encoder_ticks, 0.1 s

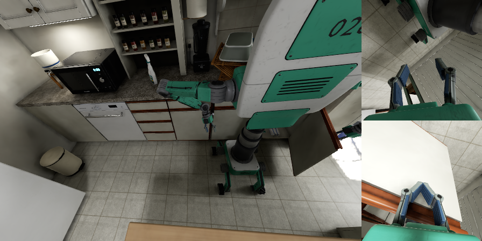R joints -13 98 90 94 40 -33 -38, -12 -624 617, 16 37 -91, -99 9 -13, 0. L joints 80 64 36 138 70 46 -134, 83 285 683, -46 -24 -85, -31 -85 41, 60. Torso joints 275. Base. Camera -573 430 1581, 66 9 -75, 1 -99 -12
1904,3158,3077,3121,2501,1672,1615,0,2959,2780,2452,3621,2841,2570,521,60,275,0,0,2048

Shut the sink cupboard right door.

1942,3153,3047,3174,2571,1668,1527,0,2959,2780,2452,3621,2841,2570,521,60,275,0,0,2048
